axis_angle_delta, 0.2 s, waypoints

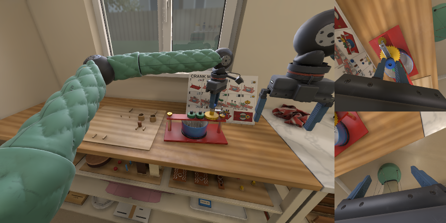R 556 -149 261, 0 0 -100, 0 -100 0, 110. L 778 40 182, 0 0 -100, -91 40 0, 25. Base. Camera 147 33 462, 82 33 -48, 37 -93 0

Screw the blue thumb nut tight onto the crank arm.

right position: 0.0 0.0 0.0; rotation: -1.00 0.03 0.06 0.1
left position: 0.1 0.0 0.0; rotation: 0.00 0.00 -1.00 28.5; gripper: 1.6
